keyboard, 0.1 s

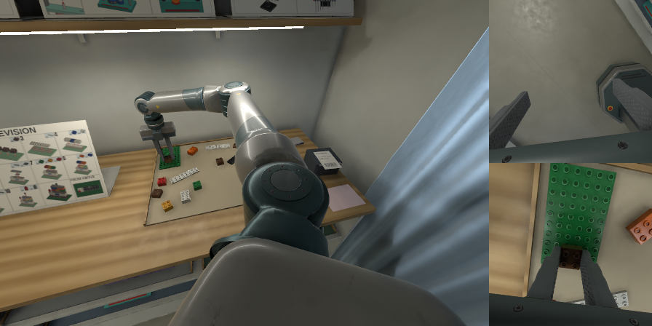R -356 530 641, 0 100 0, 96 0 28, 30. L -567 154 -418, 0 100 0, 30 0 95, 128. Base. Head -72 41. Camera 579, 0 66 75, 100 0 0

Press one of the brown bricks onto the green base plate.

R> x10
